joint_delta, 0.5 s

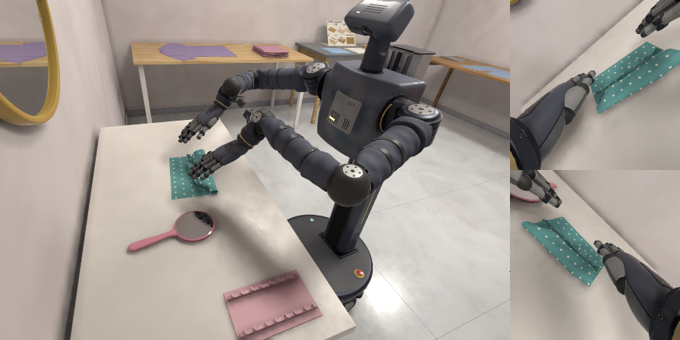R joints 56 64 -56 121 53 -71 49, 523 -248 870, 3 5 -100, 99 11 4, 30, tips 56 104 74, 27 143 97, 5 153 102, -17 145 97, -40 123 85. L joints 79 19 -84 104 44 -81 76, 543 -34 866, 3 -6 -100, -99 16 -4, 30, tips 56 -104 75, 27 -144 97, 4 -153 102, -17 -145 97, -40 -123 85. Torso joints 589. Base. Camera 799 629 1382, -40 -72 -57, -89 44 8

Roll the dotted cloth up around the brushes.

R344513480568176648655499t499500500i500500500m500500501r500500500l500500500 L411538438568246646536500t500499500i500500500m500500500r500500500l500500500 B500500500
